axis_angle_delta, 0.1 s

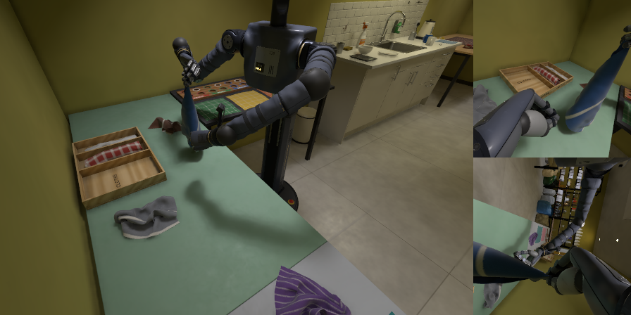R 424 -202 376, 80 28 -53, -28 96 9, 0, tips 14 45 124, 20 52 126, 4 48 125, -12 47 122, -28 49 110. L 504 -48 198, -57 -50 -65, -67 75 1, 0, tips 13 -47 123, 21 -52 126, 4 -51 125, -12 -50 122, -27 -53 109. Base. Camera 1059 566 732, -63 -48 -61, -62 78 2

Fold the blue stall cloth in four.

right gripper: 0.0; thumb: 0.3 1.9 -0.8; index: -0.1 -1.5 -0.6; middle: 0.1 -0.4 -0.3; ring: 0.0 0.1 0.0; little: 0.1 0.0 0.0
left thumb: 0.3 -1.5 -0.7; index: -0.1 1.2 -0.5; middle: 0.1 0.5 -0.3; ring: 0.0 0.0 0.0; little: 0.0 0.0 0.0
base: 0.0 0.0 0.0
